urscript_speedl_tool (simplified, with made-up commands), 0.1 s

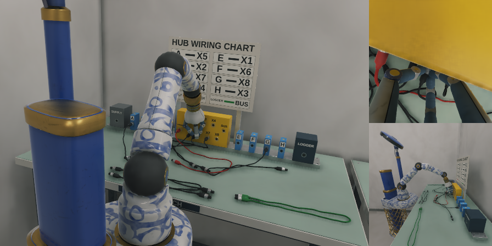R 81 478 1320, 15 92 35, 90 2 -44, 6, tips 0 -19 145, 1 3 145, -9 5 141. Base. Camera 545, 2 31 95, 100 -6 0

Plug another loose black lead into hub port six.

speedl(in_tool([-0.039, 0.018, -0.010, -0.01, -0.04, 0.00]), a=5)
rq_move(255)
set_thumb([0.005, -0.015, 0.012])
set_index([-0.043, 0.029, -0.019])
set_middle([0.000, 0.000, 0.000])
set_base([0.005, 0.001, 0.00])
